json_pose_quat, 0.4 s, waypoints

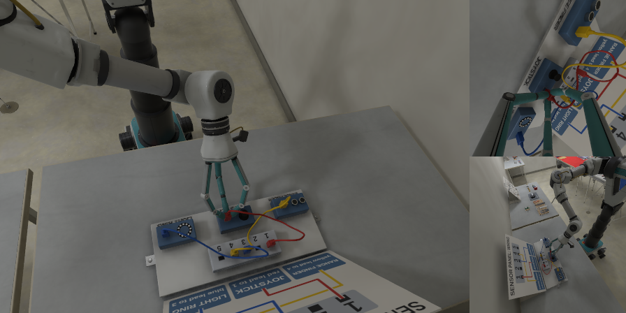R 644 65 871, 61 -7 -79, 78 -11 61, 7, tips 0 -4 197, 11 7 199, -11 7 199. Camera 849 -62 1503, -46 28 -84, 39 92 9
{"arm": {"position": [0.644, 0.065, 0.871], "rotation": [0.240, 0.712, 0.623, 0.217], "gripper": 0.007, "thumb": [0.000, -0.004, 0.197], "index": [0.011, 0.007, 0.199], "middle": [-0.011, 0.007, 0.199]}}

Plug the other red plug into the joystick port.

{"arm": {"position": [0.642, 0.064, 0.854], "rotation": [0.239, 0.713, 0.624, 0.215], "gripper": 0.013, "thumb": [0.000, 0.000, 0.196], "index": [-0.020, -0.001, 0.186], "middle": [0.020, -0.002, 0.185]}}
